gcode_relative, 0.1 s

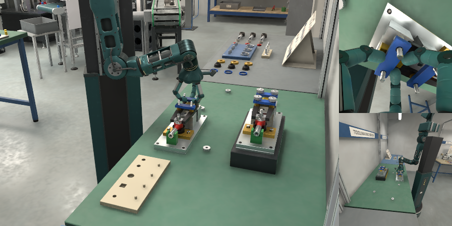R 64 306 100, 0 -3 -100, 88 -48 2, 27, tips 0 -27 137, 17 10 135, -17 10 135. Base. Camera 1401 36 699, -89 12 -43, 15 99 -2

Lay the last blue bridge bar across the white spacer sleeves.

G91 G1 X0.0 Y0.0 Z0.0 A0.0 B0.0 C0.0 S12.5
M100 (thumb) 0.0 -3.9 1.6
M100 (index) 2.9 2.0 1.9
M100 (middle) -2.0 1.0 1.8
